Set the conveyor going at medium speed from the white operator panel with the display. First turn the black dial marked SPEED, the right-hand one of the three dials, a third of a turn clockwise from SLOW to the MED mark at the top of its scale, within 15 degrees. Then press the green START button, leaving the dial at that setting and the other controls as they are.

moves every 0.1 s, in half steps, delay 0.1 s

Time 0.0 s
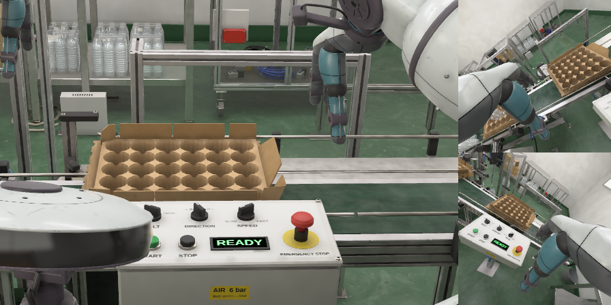C526 R539617517499600499493500600119t521486652i530630654m506630655e610602408 L406617575500600500508500400119t521514652i530370654m506370654e345645502

hold
R497506505500498500500t500503501i500497501m500496500
R491514515500496500500t500507501i500493501m500493500
R484526529500492500500t500510501i500490501m500490500
R480536541500490500500t500510500i500490500m500490500
R473548554500488500500t500510500i500491500m500490500
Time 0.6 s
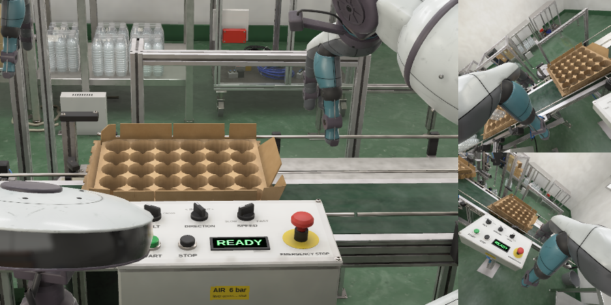C526 R537620521500600499489501599104t522496653i530620655m506621654e610601410 L406617575500600500508500400119t521514652i530370654m506370654e345645502

R465558564500484500500t500510500i500491500m500490500
R462566570502482500500t500510500i500490500m500489500
R461570572502480500500t500511500i500490500m500489500
R462572570502480500500t500511500i500490500m500489500
R462572570502480500500t500510500i500490500m500489500
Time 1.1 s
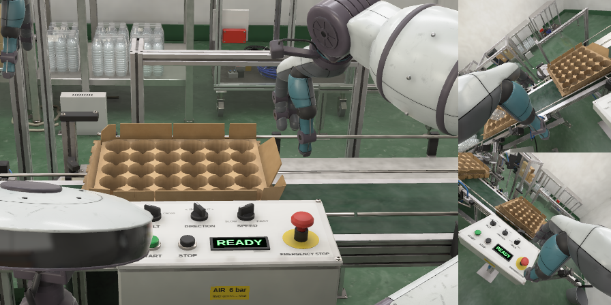C526 R528635537500600499474501597071t521512653i530604655m506604655e607598422 L406617575500600500508500400119t521514652i530370654m506370654e345645502

R462572568502482502500t500510500i500489500m500489500
R464572568502482502500t500509500i500489500m500490500
R464576566502482502500t500509500i500489500m500490500
R467578565502480500500t500509500i500490500m500490500
R467580561502480500500t500510500
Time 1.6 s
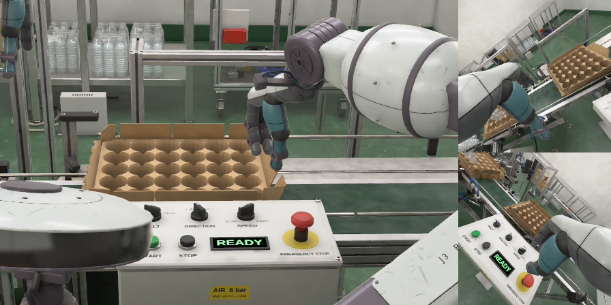C526 R518654554500600499459501591039t521527653i530586655m506587655e601597439 L406617575500600500508500400119t521514652i530370654m506370654e345645502

R468582559502480500500t500509500i500494500m500495500
R472580549502484502500t500504500m500496500
R478572540502486502500t500503500
R486556528502488502500t500503499i500496499m500498499
R493544517502490500500t500501500i500499500m500499500
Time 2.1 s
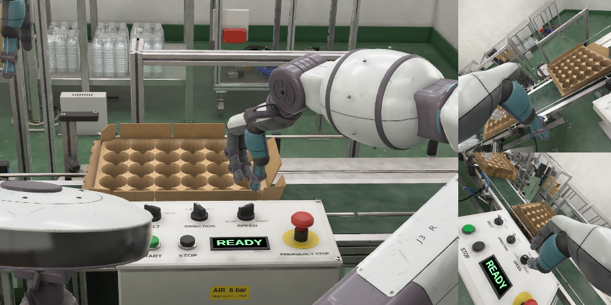C526 R512673566501600499446501584022t522536653i530579655m506579655e596600456 L406618575500600500508500400119t521514652i530370654m506370654e345645502

R496526507t500501500
R497512504i500501500
hold
hold
hold
R502516498
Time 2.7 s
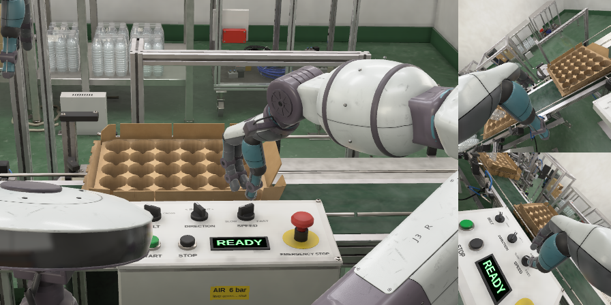C526 R511678568501600500443501582020t522538653i530578655m506578655e596603460 L406617575500600500508500400119t521514652i530370654m506370654e345645502

R504534499502500502500
R504546499
R504544499t500502500i500498500m500498500
R500534500t500505500i500495500m500495500
R500522500i500495500m500495500
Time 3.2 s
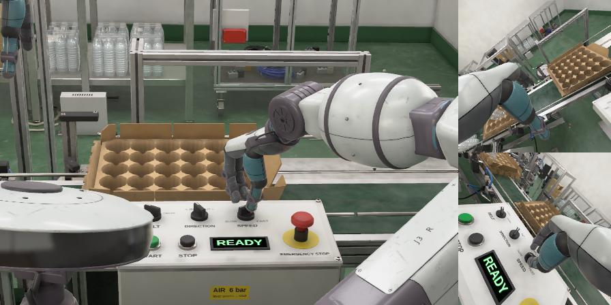C526 R511685568499600500443499582019t522538653i530577655m506578655e597605460 L406617575500600500508500400119t521514652i530370654m506370654e345645502

Rt500505500i500494500m500495500
Rt500504500i500494500m500495500
Rt499504500i500499500m500499500
Rt499505500
R500502498t500507498i500493498m500496498
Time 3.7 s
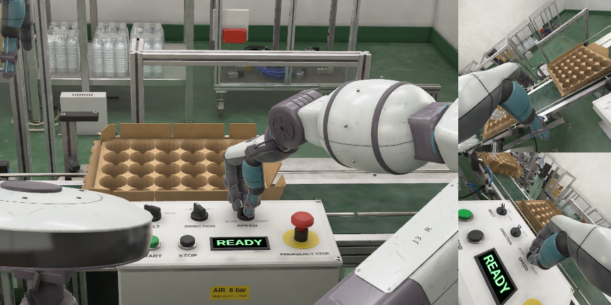C526 R511688568499600501443499582007t522545654i530572655m506572655e597606461 L406617575500600500508500400119t521514652i530370654m506370654e345645502

R500502500500510500500t502513495i500487496m500493497
R500500500500524500500t502519492i499482494m500490496
R500500500500542500500i499484494
R500498500500554500500
R502498500500562500500e442430503
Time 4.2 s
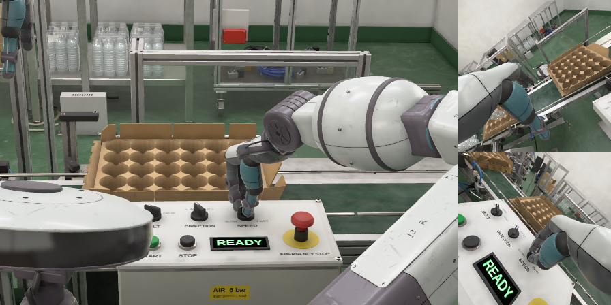C526 R511688568499600500461499592004t521546653i530569655m505571655e590596460 L406618575500600500508500400119t521514652i530370654m506370654e345645502

R502500500500570498500t503519493m501492496e464470515
R502500500500578498500e484506531
R502500500500584500500e481516545
R502498500500590500500e474522558
R500498500500594498500e463526570
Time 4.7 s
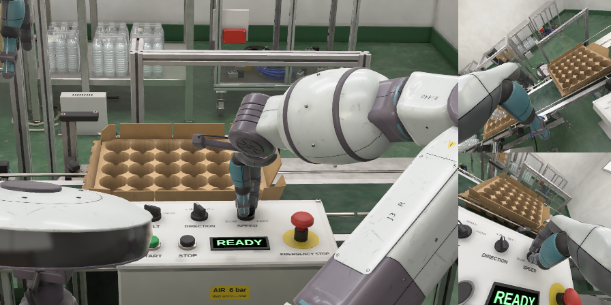C526 R511688569498600500524500597004t522546653i530569655m506571654e584595468 L406617575500600500508500400119t521514652i530370654m506370654e345645502

R500500498500594498500e462536576
R500498498500594500500e458540579
R503498496498594500500e448532575
R501500496498588500500
R499498496498578498500
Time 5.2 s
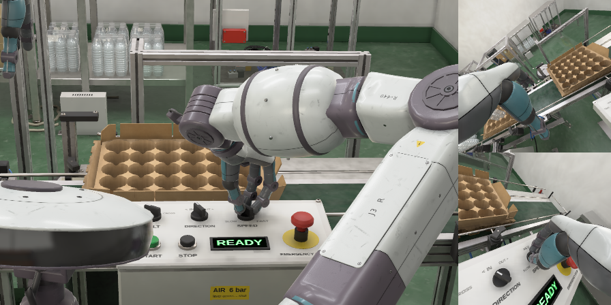C526 R512688569498600501583501556004t522546653i530569655m506571654e576602483 L406618575500600500508500400119t521514652i530370654m506370654e345645502

R499498494498564498500
R499498494498546498500e462502529
R499498494498530500500
hold
hold
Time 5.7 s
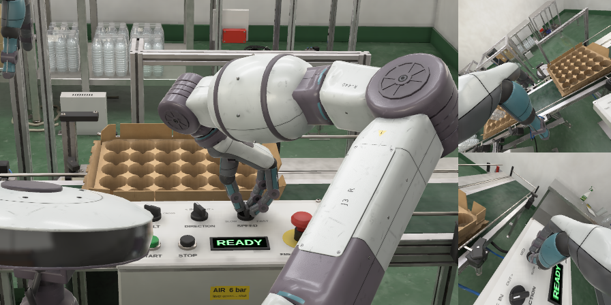C526 R512688569499600501599500511004t522546653i530569655m506571654e565602491 L406618576500600500508500400119t521514652i530370654m506370654e345645502

hold
Rt501511496i500492497m500496498
R497494495t500501500i500499500m500499500
R497484493498494500500t500499500i500501500m500501500
R495474493498484500500
R491464492496474499500t500499499i500500499m500501499
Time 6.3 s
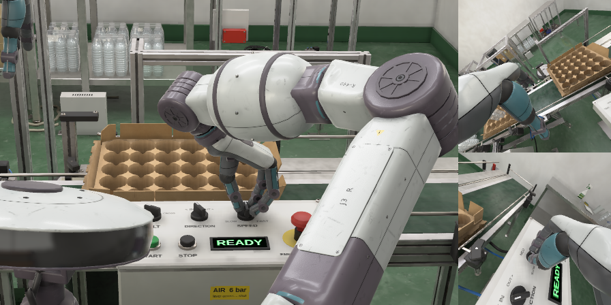C526 R512687569500600500600500510007t522545653i530571656m506572655e565602491 L406618575500600500508500400119t521514652i530370654m506370654e345645502

R486462489494466499500t500499500
R476462485494456499500t500495500i500506500m500505500
R469462480494450499500t499494500i500508500m500506500
R463468472492446498500t499495500
R456474467492444500500i500502500e525496476
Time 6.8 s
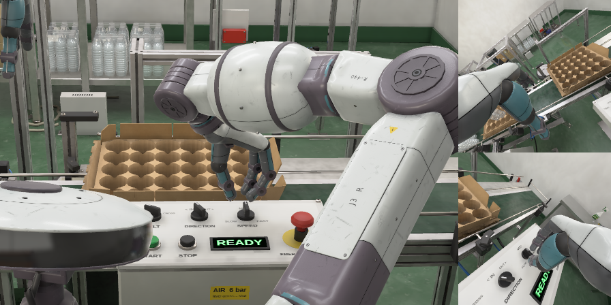C526 R508678566501600496591501541015t522541653i530576655m506576654e568597485 L406618575500600500508500400119t521514652i530370654m506370654e345645502

R449480459492444500500e524500480
R444484456492444500500e520498482
R435490450492444500500e511496486
R427498445492446500500e505498493
R420504439492446500500e500498498
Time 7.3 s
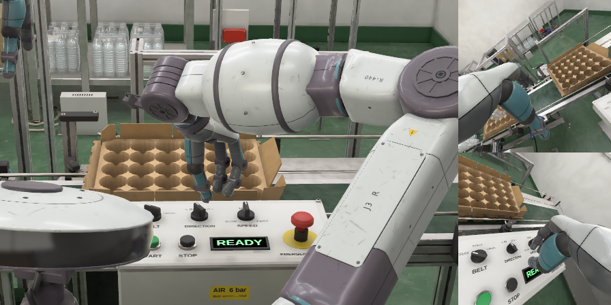C526 R495673555506599491561504579020t521538653i530578655m506579654e572596480 L406617575500600500508500400119t521514652i530370654m506370654e345645502

R417512436490444500500e497500504
R419520437490444500500e494506509
R424526440490446500500e495510513
R440528453491456502500
R459524469493468503500
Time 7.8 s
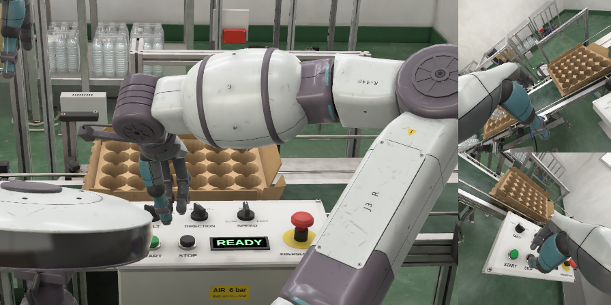C526 R476676539513598488517509598020t521538653i530578655m506579654e571596482 L406617575500600500508500400119t521514652i530370654m506370654e345645502

R480516486495484503500
R493506495498494502500
hold
hold
R504520503
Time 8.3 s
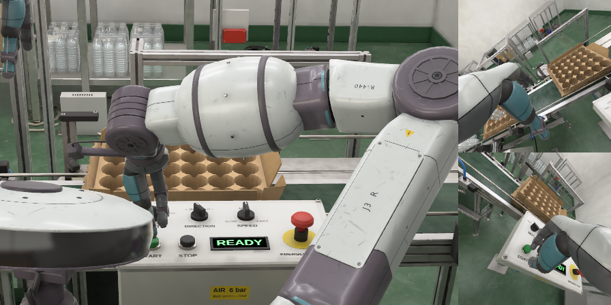C526 R470679535514598487502512599020t521538653i530578655m506579654e570597483 L406617575500600500508500400119t521514652i530370654m506370654e345645502

R505538505502500502500
R505542505
R501532504
R500522502
R500518498
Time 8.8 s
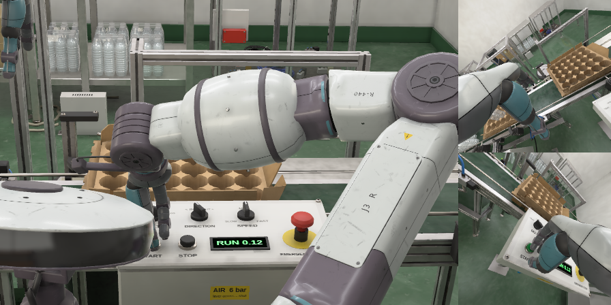C526 R471687536513598488502512599019t521538653i530577654m506579654e571600485 L406617575500600500508500400119t521514652i530370654m506370654e345645502

R500512498
Ri500502500
hold
Ri500502501
Ri500503501
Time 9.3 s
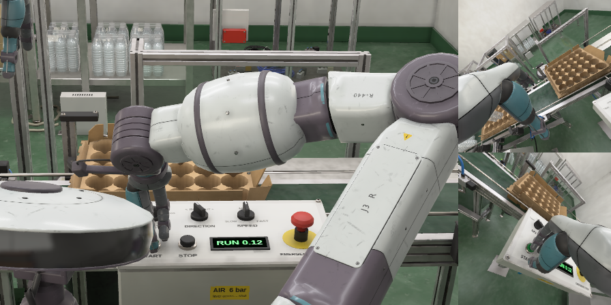C526 R471687536513599489502511599019t521538653i530577654m506579654e571600485 L406617575500600500508500400119t521514652i530370654m506370654e345645502

R502502498t500495500i500508501m500504500e504508503
R504484499498500502500t500492500i500513501m500508500
R510456500500498502500t500489501i500517501m500510501
R522424500503496505500t500489500i500519500m500511500
R535410497505496505500t500489500i500511500m500510500e551494449
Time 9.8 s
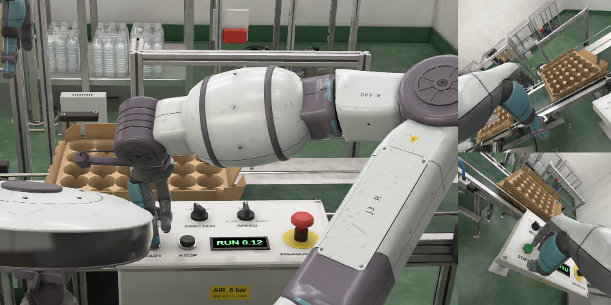C526 R472682536512599489501511599041t521528653i530592655m506588655e573600483 L406618575500600500508500400119t521514652i530370654m506370654e345645502

R551410498505496507500t500489500i500506500m500511500
R565422501505496507500t500489500i500505500m500511500
R577434503503496507500t500489500i500507500m500511500
R586442501503496505500t500489500i500509500m500510500e574536435
R590448500505496505500t500489500i500510500m500510500e574546435
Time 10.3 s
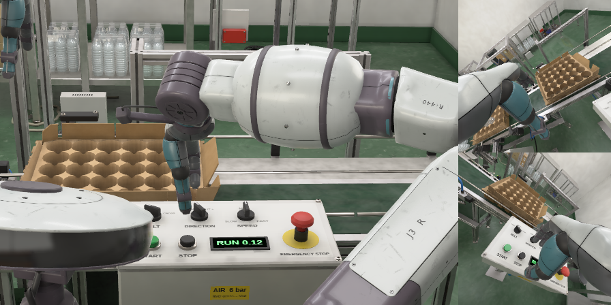C526 R487662537506600494497506600074t521511653i530606655m505606654e588601468 L406617575500600500508500400119t521514652i530370654m506370654e345645502

R594456498505496505500t500489500i500510500m500510500e572554435
R596462499505498507500t501489500i500510500m500511500e568558436
R590472500503498505500t501489500i500510500m500511500
R571480500503498505500t500490499i500509500m500511500
R547488499t500492499m500509500
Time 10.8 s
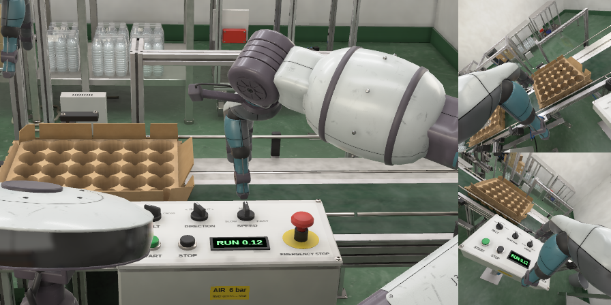C526 R509652537501600498494502600110t522493653i530624655m505623655e606615452 L406617575500600500508500400119t521514652i530370654m506370654e344645502

R522494500t500495499i500505499
hold
R498500502
hold
hold
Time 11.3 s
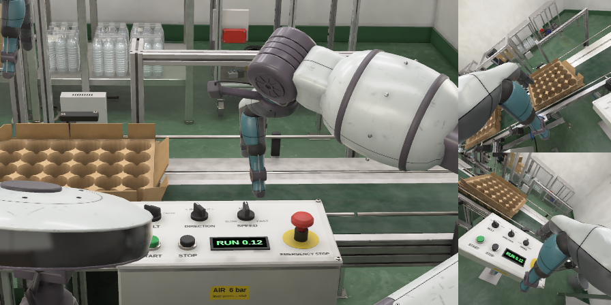C526 R513651537500600499493501600119t521486652i530629654m505630655e610618448 L406617575500600500508500400119t521514652i530370654m506370654e345645502

hold
R500500500
hold
hold
hold
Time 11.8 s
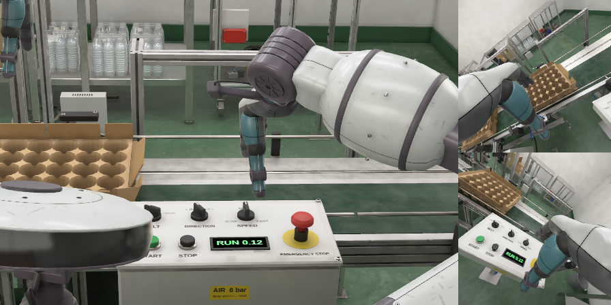C526 R513651537500600499493501600119t521486652i530629654m505630655e610618448 L406617575500600500508500400119t521514652i530370654m506370654e345645502

hold
hold
hold
hold
hold
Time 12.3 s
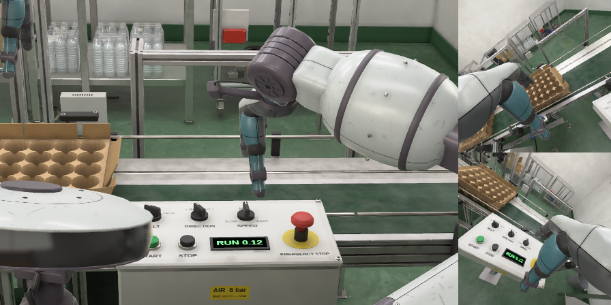C526 R513651537500600499493501600119t521486652i530629654m505630655e610618448 L406617575500600500508500400119t521514652i530370654m506370654e345645502

hold
hold
hold
hold
hold
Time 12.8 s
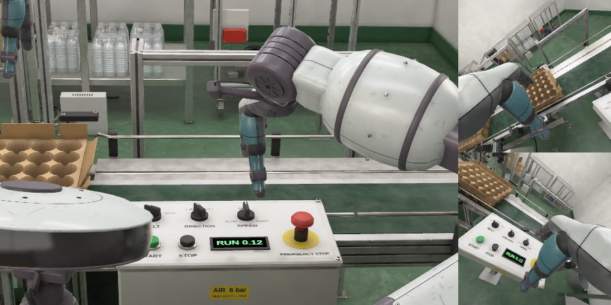C526 R513651537500600499493501600119t521486652i530629654m505630655e610618448 L406617575500600500508500400119t521514652i530370654m506370654e345645502

hold
hold
hold
hold
hold
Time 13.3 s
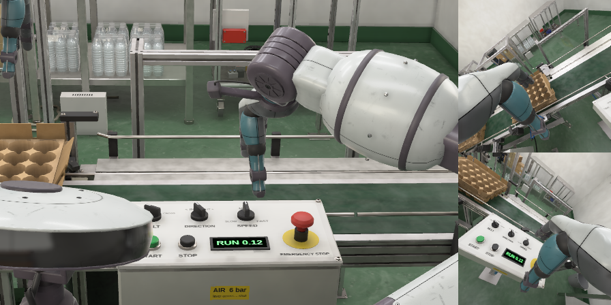C526 R513651537500600499493501600119t521486652i530629654m505630655e610618448 L406617575500600500508500400119t521514652i530370654m506370654e345645502

hold
hold
hold
hold
hold
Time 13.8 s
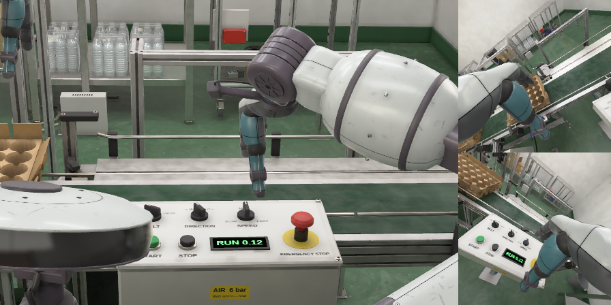C526 R513651537500600499493501600119t521486652i530629654m505630655e610618448 L406617575500600500508500400119t521514652i530370654m506370654e345645502

hold
hold
hold
hold
hold
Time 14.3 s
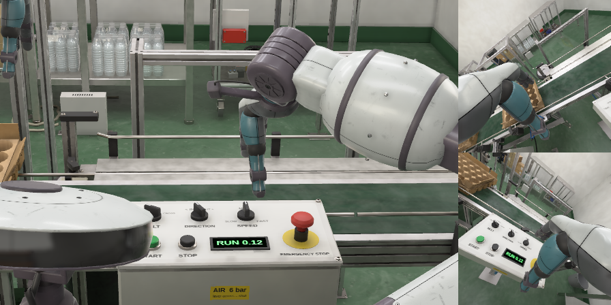C526 R513651537500600499493501600119t521486652i530629654m505630655e610618448 L406617575500600500508500400119t521514652i530370654m506370654e345645502

hold
hold
hold
hold
hold
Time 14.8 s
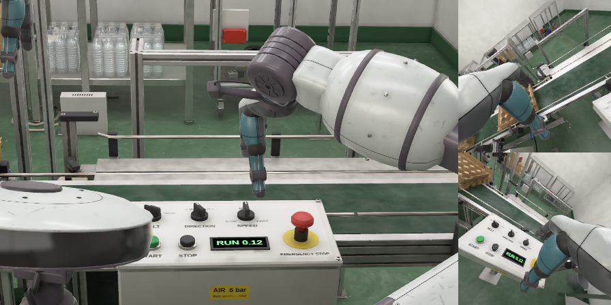C526 R513651537500600499493501600119t521486652i530629654m505630655e610618448 L406617575500600500508500400119t521514652i530370654m506370654e345645502

hold
hold
hold
hold
hold
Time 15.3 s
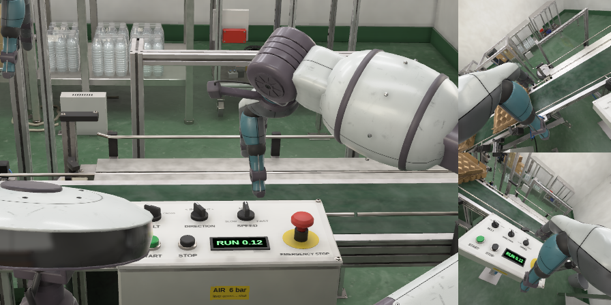C526 R513651537500600499493501600119t521486652i530629654m505630655e610618448 L406617575500600500508500400119t521514652i530370654m506370654e345645502

hold
hold
hold
hold
hold
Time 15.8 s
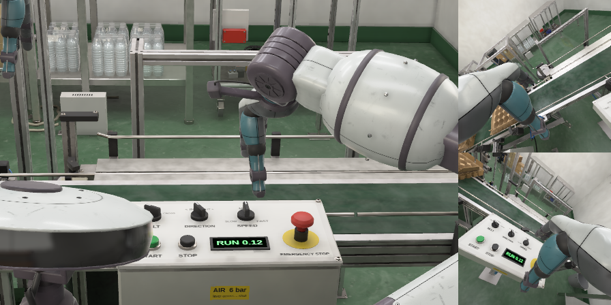C526 R513651537500600499493501600119t521486652i530629654m505630655e610618448 L406617575500600500508500400119t521514652i530370654m506370654e345645502

done
